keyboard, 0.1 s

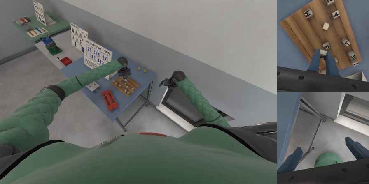R 254 691 480, -11 96 27, 99 14 -8, 110. L -129 715 592, 0 100 1, -99 0 -16, 15. Base. Camera 798, 0 85 52, 100 0 0

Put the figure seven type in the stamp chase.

L> a28 r1 w3 k1 e10 x6
